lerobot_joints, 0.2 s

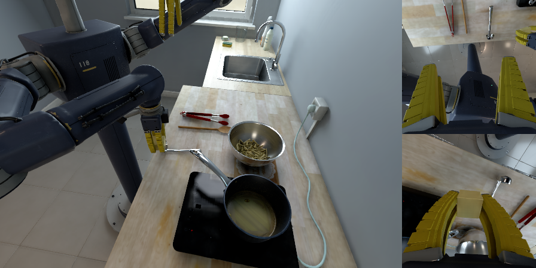R joints 101 29 -93 124 -114 103 -155, 444 -75 185, 2 3 -100, -61 79 1, 37. L joints 123 39 -66 121 -97 142 68, 317 181 478, 0 0 -100, 45 -89 0, 110. Camera 805 -385 675, -38 62 -69, 84 55 4
{"right_j1.pos": 100.6, "right_j2.pos": 29.2, "right_j3.pos": -92.7, "right_j4.pos": 124.4, "right_j5.pos": -114.2, "right_j6.pos": 103.3, "right_j7.pos": -155.3, "right_grip.pos": 34, "left_j1.pos": 123.5, "left_j2.pos": 39.5, "left_j3.pos": -65.9, "left_j4.pos": 121.1, "left_j5.pos": -96.6, "left_j6.pos": 142.1, "left_j7.pos": 68.4, "left_grip.pos": 100}

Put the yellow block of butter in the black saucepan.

{"right_j1.pos": 102.0, "right_j2.pos": 30.1, "right_j3.pos": -91.8, "right_j4.pos": 119.7, "right_j5.pos": -113.1, "right_j6.pos": 104.7, "right_j7.pos": -152.5, "right_grip.pos": 32, "left_j1.pos": 123.5, "left_j2.pos": 39.4, "left_j3.pos": -65.9, "left_j4.pos": 121.1, "left_j5.pos": -96.7, "left_j6.pos": 142.1, "left_j7.pos": 68.3, "left_grip.pos": 100}
